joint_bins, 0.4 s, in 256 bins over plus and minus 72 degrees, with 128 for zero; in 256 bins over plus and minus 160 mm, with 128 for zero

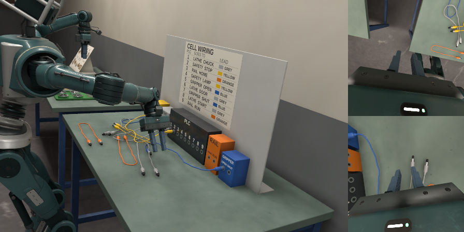R joints 95 64 -108 107 -116 96 130, 437 -422 89, 5 -51 -86, -100 -8 -1, 28. L joints 151 76 -120 115 115 -110 40, 328 360 314, 0 0 -100, 0 -100 0, 28. Torso joints 408. Base. Camera -97 -1420 572, 48 83 -29, 88 -47 11

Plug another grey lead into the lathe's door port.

124 125 129 128 132 132 146 64 128 128 128 128 128 128 128 65 128 128 128 128
